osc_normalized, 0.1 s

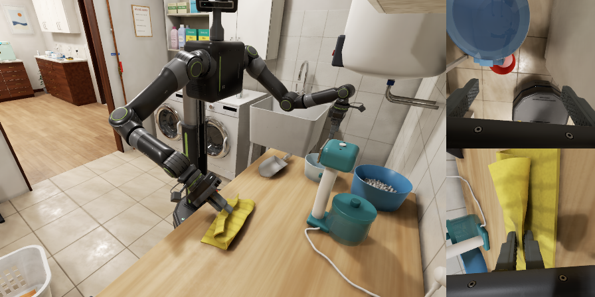R 501 -526 932, 79 19 -58, -56 -13 -82, 10. L 641 234 974, 0 0 -100, 0 -100 0, 110. Camera 777 -953 1416, -51 72 -47, 81 58 3

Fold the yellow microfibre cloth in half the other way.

[-0.003, -0.001, 0.006, 0.000, 0.000, 0.000, 0.46, 0.000, 0.000, 0.000, 0.000, 0.000, 0.000, -1.00]
